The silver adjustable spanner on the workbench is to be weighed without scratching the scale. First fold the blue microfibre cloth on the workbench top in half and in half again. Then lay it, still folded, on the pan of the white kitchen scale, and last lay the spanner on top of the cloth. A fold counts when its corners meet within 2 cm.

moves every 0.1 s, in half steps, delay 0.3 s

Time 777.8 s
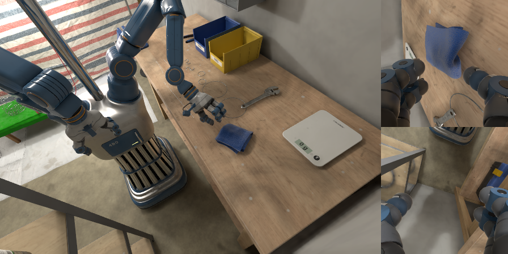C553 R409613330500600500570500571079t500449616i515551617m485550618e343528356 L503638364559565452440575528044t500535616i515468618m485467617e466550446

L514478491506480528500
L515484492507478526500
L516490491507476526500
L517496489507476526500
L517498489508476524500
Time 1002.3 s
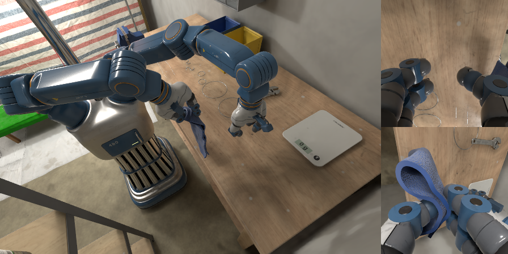C553 R485599340546585524575448540000t500488616i516507619m484508619e384564336 L527623337500600500412500453029t500527616i515475617m485475617e481577399

hold
hold
hold
hold
hold
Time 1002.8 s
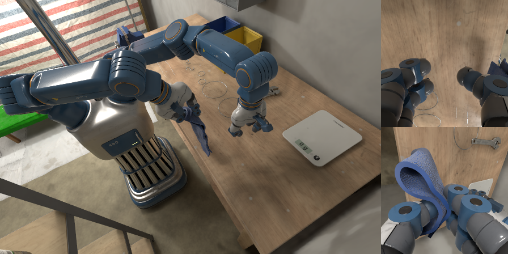C553 R485599340546585524575448540000t500488616i516507619m484508619e384564336 L527623337500600500412500453029t500527616i515475617m485475617e481577399

hold
hold
hold
hold
hold
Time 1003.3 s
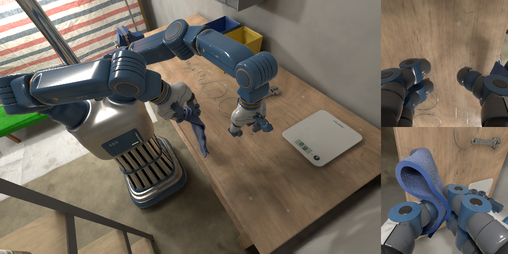C553 R485599340546585524575448540000t500488616i516507619m484508619e384564336 L527623337500600500412500453029t500527616i515475617m485475617e481577399

hold
hold
hold
hold
hold
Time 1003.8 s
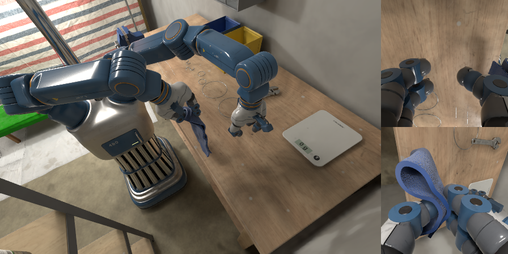C553 R485599340546585524575448540000t500488616i516508619m484508619e384564336 L527623337500600500412500453029t500527616i515475617m485475617e481577399

hold
R505516503501500498500 L508506484t500505500i500495500m500495500
R512532504503500495500 L516512470t500511500i500489500m500490500
R518540505504500493500 L514512469t500515500i500484500m500485500
R522538509505500491500 L508508480t500517500i500483500m500483500
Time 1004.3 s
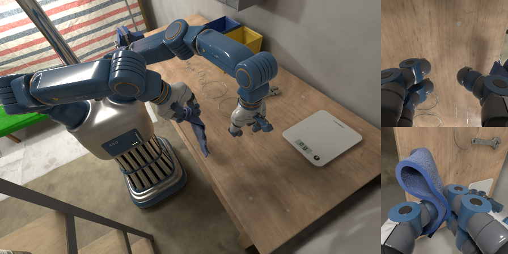C553 R486601340547585524575447540000t500488616i516508619m484508619e384565336 L528623336500600500412500453030t500527616i515474617m485474617e481578396

R527536514505500491500
R531536514506500489500
R532534512506500489500
R532532512506500489500
R533530515506500489500 L500498500
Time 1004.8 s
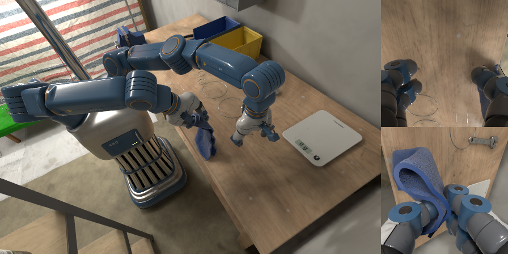C553 R492611343553580528571440538000t500488616i516508619m484508619e387571333 L530626331500600500412500453066t500545616i515457618m485457617e478583387

R535530516506500489500
R535528514506500489500
R537528515506500489500
R536528517506502489500
R535526519504500488500
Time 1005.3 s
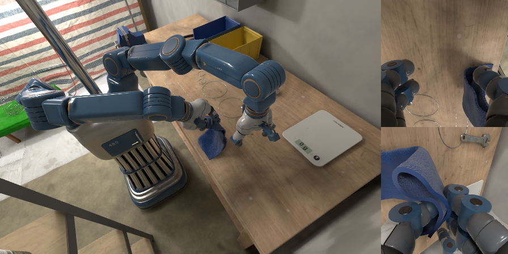C553 R502620346560573533564432534000t500488616i516508619m484508619e392580334 L530625331500600500412500453069t500547616i515455617m485455617e478583387

R536526517504500488500
R536526517505500491500
R533522515505500491500
R528518515504500493500
R516512508503502495500
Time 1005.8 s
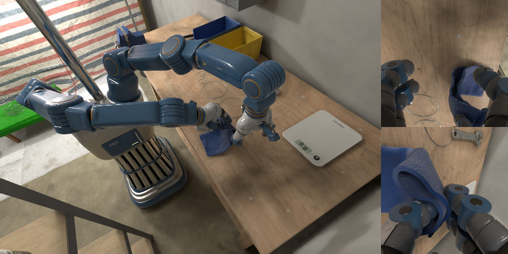C553 R512628351567565536558424531000t500488616i516508620m484508619e399590339 L530625331500600500412500453069t500547616i515455617m485455617e478583387

hold
hold
R498498499
hold
hold
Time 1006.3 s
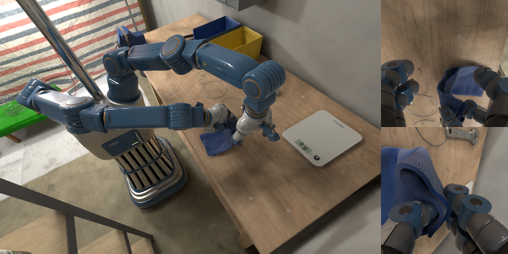C553 R516631353569562537555421529000t500489616i516508620m484508619e401594342 L530625331500600500412500453069t500547616i515455617m485455617e478583387

R506498505502498496500 L491500495
R514498512505498491500 L481500490
R518498516507500488500 L476498490
R519498515507500486500 L474498489
R519498515507500486500 L473498486
R518500514507500488500 L473500486
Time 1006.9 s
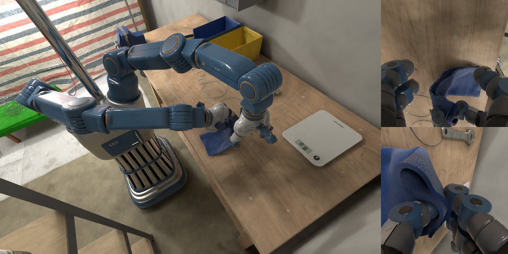C553 R518630354572557539550418527000t500489616i516508620m484508619e402596343 L527626329500600500412500453069t500547616i515455617m485455617e479581389

R516498513504500488500 L477500488
R512500511505500491500 L481498492
R506500505
hold
hold
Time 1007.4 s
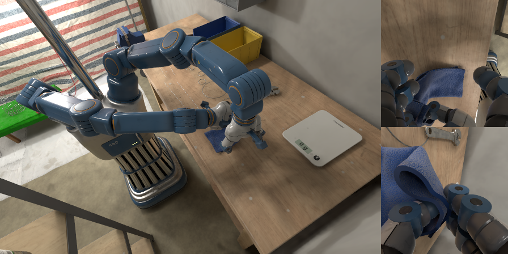C553 R523630358578547542541411522000t500489615i516508620m484508620e404602345 L521626326500600500412500453069t500547616i515455617m485455617e479579390

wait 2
R497494501499500502500 L505502503495498504500
R492492503498500504500 L512502507489492508500
R489488503495500506500 L520502513483488511500
R486486501494500508500 L523502517476486515500
R485484503494500511500 L525504518474484516500
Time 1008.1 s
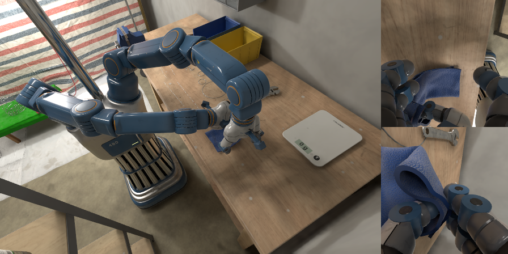C553 R523630358578547542541412522000t500489615i516508620m484508620e403600344 L522626326498600497412497452069t500547616i515455617m485455617e480580392

R483486502494500511500 L527506517474482516500
R480482503493500512500 L527506517475480518500
R475480500493500514500 L526506518475480518500
R467472503491500518500e487456495 L524506519476482519500
R458468503488500523500e487450500 L517510520483482520500
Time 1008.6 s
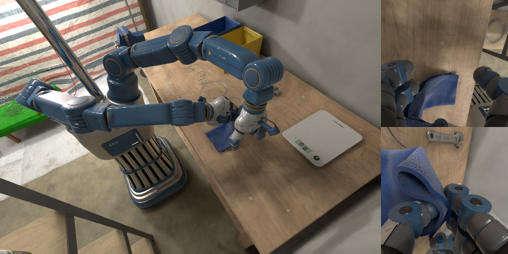C553 R519626358574555539549417527000t500489615i516508620m484508620e401592342 L528627330486596475423474442069t500547616i515455617m485455617e485584402

R450464501486500527500 L505512516492486519500
R445462501486500527500 L497510514501492516500
R444460502486500527500 L492510511503494515500
R443462501485500528500 L490510511504494514500
R444462502485500528500 L491510513505494512500
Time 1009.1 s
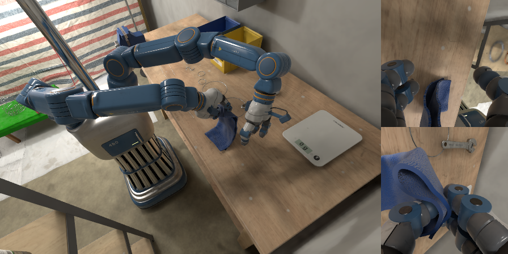C553 R508618359561573532564431534000t500489616i516508620m484508619e397578342 L533630335475587458439452437069t500547616i515455617m485455617e488589408

R444462502485498528500 L492510511505496512500
R443464501484498530500 L492508507503496511500
R443468501485500533500 L495504504
R447472502484500530500 L498502504501498503500
R452476502486500527500
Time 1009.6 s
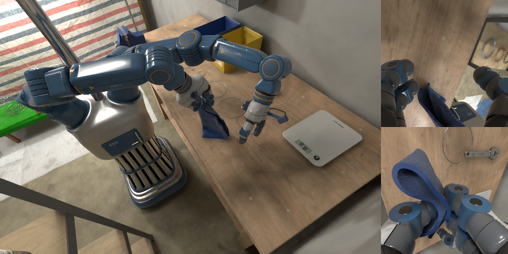C553 R493608359540589521578455542000t500488616i516507619m484508619e394566348 L530633338467585460448448432069t500547616i515455617m485455617e488592408

R462482500489500521500
R475486500493500517500
R487494500
hold
hold
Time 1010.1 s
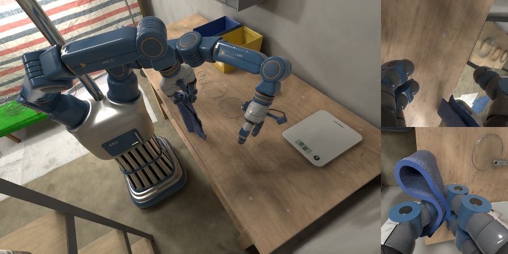C553 R481601358518598509586480546000t500488616i516507619m484507619e395562355 L530633338465585460451447431069t500547616i515455617m485455617e488592408

R499498502m501491495
hold
L499498502
hold
hold
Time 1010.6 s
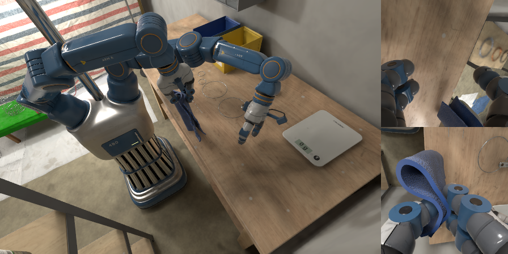C553 R480601358516598508587482546000t500488616i516507619m484507619e395562355 L530633338465585460450447431069t500547616i515455617m485455617e488592408

hold
hold
hold
hold
hold
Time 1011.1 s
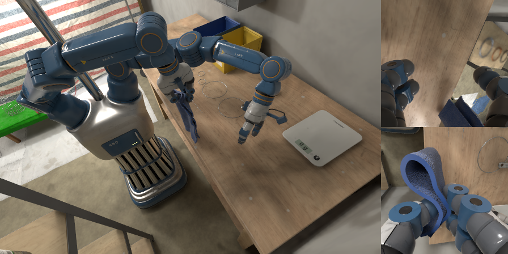C553 R480601358516598508587482546000t500488616i516507619m484507619e395562355 L530633338465585460450447431069t500547616i515455617m485455617e488592408

hold
hold
hold
hold
hold
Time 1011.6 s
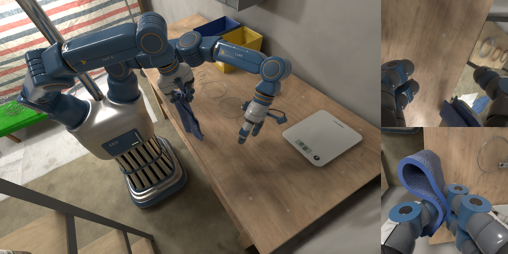C553 R480601358516598508587482546000t500488616i516507619m484507619e395562355 L530633338465585460450447431069t500547616i515455617m485455617e488592408

hold
hold
hold
hold
hold
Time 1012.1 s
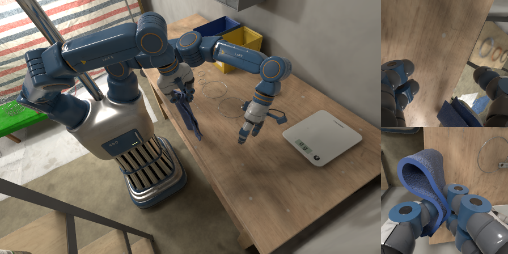C553 R480601358516598508587482546000t500488616i516507619m484507619e395562355 L530633338465585460450447431069t500547616i515455617m485455617e488592408

hold
hold
hold
hold
hold
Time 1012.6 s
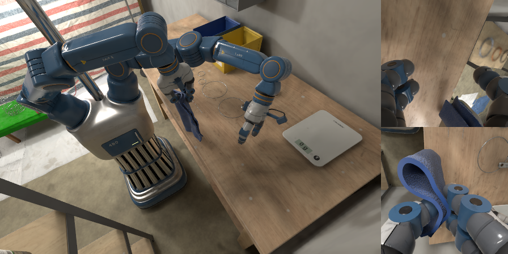C553 R480601358516598508587482546000t500488616i516507619m484507619e395562355 L530633338465585460450447431069t500547616i515455617m485455617e488592408

hold
hold
hold
hold
hold
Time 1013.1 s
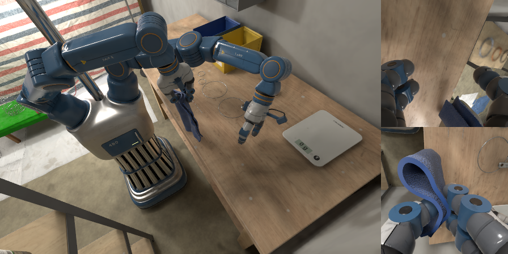C553 R480601358516598508587482546000t500488616i516507619m484507619e395562355 L530633338465585460450447431069t500547616i515455617m485455617e488592408

hold
hold
hold
hold
hold
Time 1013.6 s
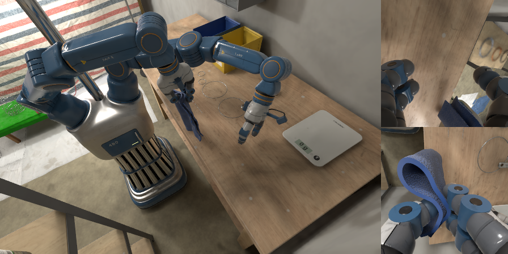C553 R480601358516598508587482546000t500488616i516507619m484507619e395562355 L530633338465585460450447431069t500547616i515455617m485455617e488592408

hold
hold
hold
hold
R509512505
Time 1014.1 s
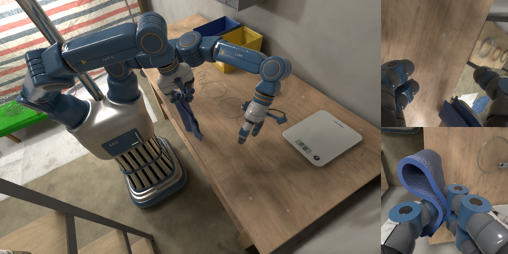C553 R480601358516598508587482546000t500488616i516507619m484507619e395562355 L530633338465585460450447431069t500547616i515455617m485455617e488592408

R518526509
R520532513499498497500
R520532513
R519530512501500498500
R520530513502500496500
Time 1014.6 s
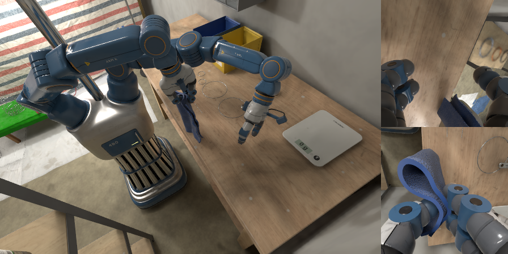C553 R482605360516598509587482546000t500488616i516507619m484507619e397565356 L530633338465585460450447431069t500547616i515455617m485455617e488592408

R523530512
R521532511503500495500
R523530512504500493500
R522528514505500491500
R524526515506500489500
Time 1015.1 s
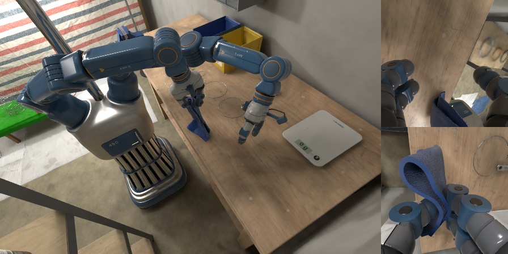C553 R488613363518598509586479547000t500488616i516507619m484507619e401570358 L530633338465585460450447431069t500547616i515455617m485455617e488592408

R525526513506500489500
R523526512505500491500
R519520512505500491500
R510512507
hold
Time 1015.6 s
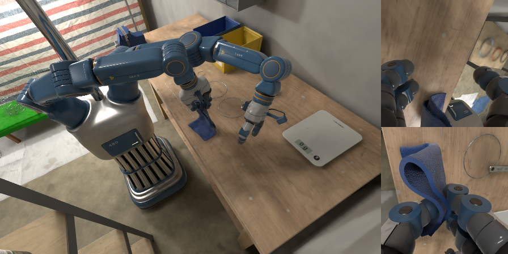C553 R494621366527595514584470545000t500488616i516507619m484507619e403574357 L530633338465585460450447431069t500547616i515455617m485455617e488592408

hold
hold
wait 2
R489482494499500502500
R477464488497502505500
R466450482496502507500
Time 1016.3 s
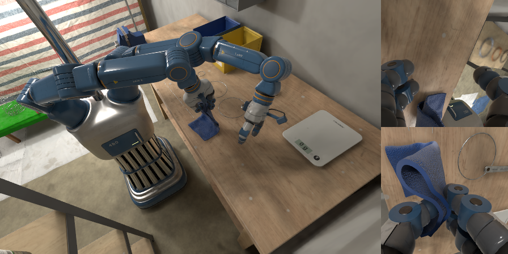C553 R496624367530594516583467545000t500488616i516507619m484507619e403575357 L530633338465585460450447431069t500547616i515455617m485455617e488592408

R461442479495500509500
R458442476494500511500e480472492
R455446474494500511500e478472486
R449460468495500509500
R444472464496500507500
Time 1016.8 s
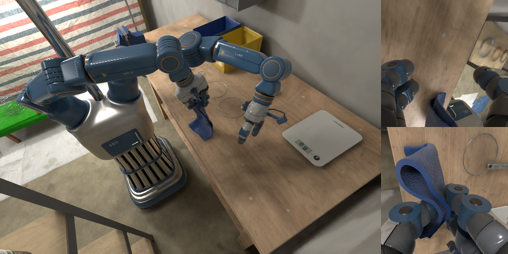C553 R489612363524596512585473545000t500488616i516507619m484507619e398567355 L530633338465585460450447431069t500547616i515455617m485455617e488592408

R440486459496500507500
R440500459496500507500
R447518463499500506500
R458534469500500504500
R474548480
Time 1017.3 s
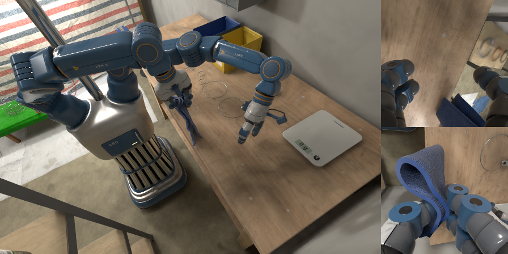C553 R474604353518598508587481546000t500488616i516507619m484507619e386557346 L530633338465585460450447431069t500547616i515455617m485455617e488592408

R488558489500500500500
R496560495501500498500
R501560498502500496500
R510556503502500496500
R517550507502500496500
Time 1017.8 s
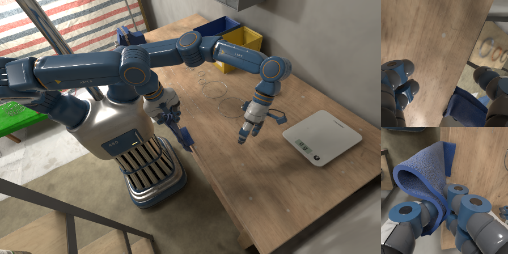C553 R467616347516598508587482546000t500488616i516507619m484507619e381557339 L530633338465585460450447431069t500547616i515455617m485455617e488592408

R527536514503500495500
R534524518503500495500e523528503
R537512520501500494500
R538508522503500495500
R538504522503500495500
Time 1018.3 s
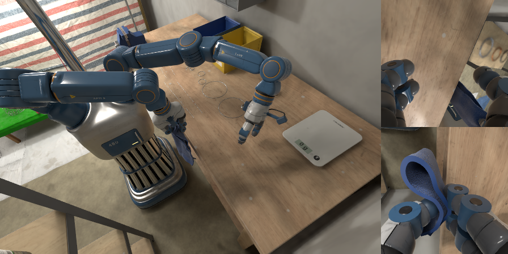C553 R471629349520598510586478546000t500488616i516507619m484507619e385564338 L530633338465585460450447431069t500547616i515455617m485455617e488592408

R536506521
R536506521501500494500
R537506520503500495500
R535504519502500496500
R529504518502500496500
